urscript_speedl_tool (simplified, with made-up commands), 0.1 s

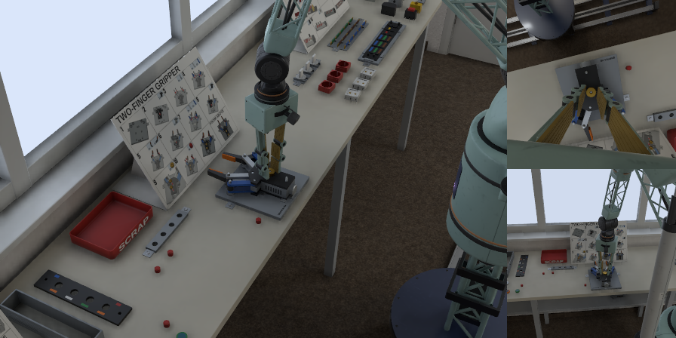R 50 1215 1440, 0 100 0, -75 0 -66, 30. Base. Camera 2105, 0 65 76, 100 0 0

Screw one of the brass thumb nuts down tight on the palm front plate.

speedl(in_tool([0.000, 0.000, 0.000, 0.00, 0.00, -1.07]), a=5)
rq_move(211)
set_base([0.000, 0.000, 0.00])
